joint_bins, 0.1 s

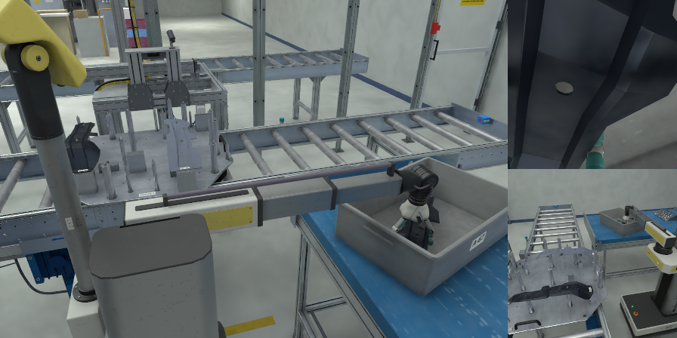R joints 91 211 211 4 -87 -129, 59 -874 44, 7 -5 -100, 79 62 3, 120, tips 0 -76 147, 73 45 144, -35 25 146. Torso joints 687. Camera -822 -36 890, 85 -24 -47, -28 -96 0

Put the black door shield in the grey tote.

128 128 128 128 129 128 189 128 128 128 128 128 128 128 128 128 129
